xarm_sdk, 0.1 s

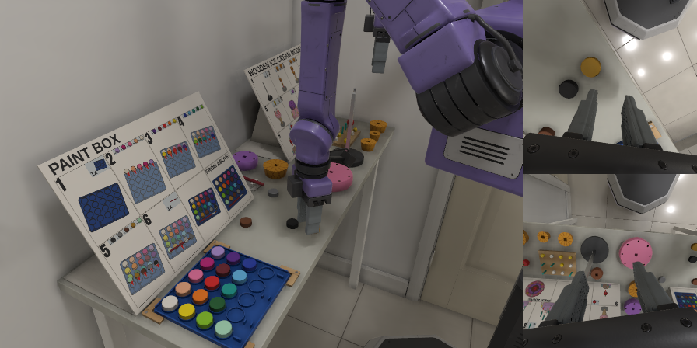R 384 -127 1089, 0 0 -100, -50 87 0, 60. L 311 231 834, 0 1 -100, -87 50 1, 34. Base. Camera -70 778 1335, 60 -63 -50, -73 -69 0
right.set_servo_cartesian([384.5, -127.2, 1089.0, 179.9, 0.2, -150.1])
right.set_gripper_position(540)
left.set_servo_cartesian([311.3, 231.4, 834.3, 179.5, 0.3, -120.0])
left.set_gripper_position(304)
base.move(0.0, 0.0, 0.0)

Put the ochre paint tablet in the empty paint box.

right.set_servo_cartesian([384.4, -127.1, 1088.9, 179.9, 0.2, -150.1])
left.set_servo_cartesian([318.9, 195.8, 828.2, 179.9, -0.1, -120.0])
base.move(0.0, -0.1, 0.0)
